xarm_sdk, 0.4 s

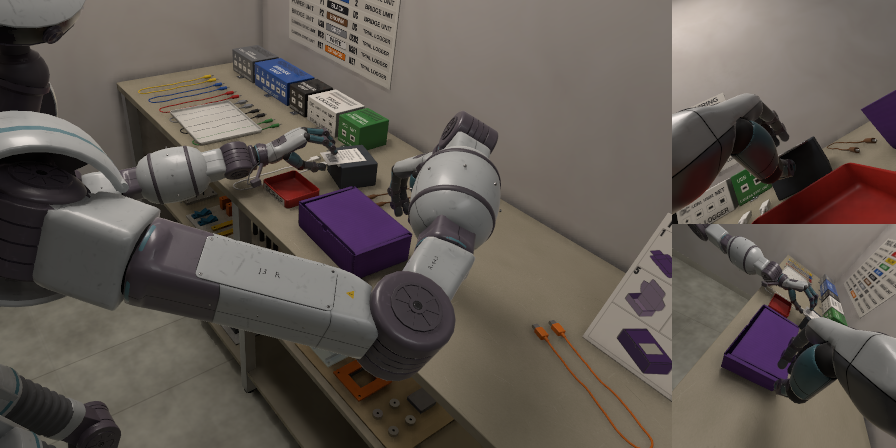R 773 -144 1014, 0 -2 -100, 8 100 -2, 20, tips 22 38 153, 30 78 154, 6 78 154. L 850 275 931, 83 -25 -50, -48 14 -87, 36, tips 22 -30 153, 30 -86 154, 6 -86 154. Base. Camera 11 -875 1697, 50 65 -57, 81 -58 6
right.set_servo_cartesian([773.0, -144.4, 1013.9, -178.9, 0.2, 175.3])
right.set_gripper_position(140)
right.move_thumb(21.5, 38.0, 153.0)
right.move_index(29.9, 77.7, 154.2)
right.move_middle(5.7, 78.3, 154.3)
left.set_servo_cartesian([849.9, 275.5, 931.2, -119.7, -0.2, -106.6])
left.set_gripper_position(257)
left.move_thumb(21.5, -29.9, 153.1)
left.move_index(30.0, -86.4, 154.4)
left.move_middle(6.1, -86.1, 154.1)
base.move(0.0, 0.0, 0.0)

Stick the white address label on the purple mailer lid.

right.set_servo_cartesian([772.8, -144.4, 1013.8, -179.0, 0.2, 175.3])
right.set_gripper_position(145)
right.move_thumb(21.7, 37.9, 153.0)
right.move_index(29.9, 77.9, 154.3)
right.move_middle(5.7, 78.7, 154.5)
left.set_servo_cartesian([855.2, 273.9, 930.7, -119.8, -0.2, -106.5])
left.set_gripper_position(230)
left.move_thumb(21.5, -33.9, 153.1)
left.move_index(30.0, -83.4, 154.4)
left.move_middle(6.1, -83.1, 154.0)
base.move(-0.1, -0.1, 0.0)
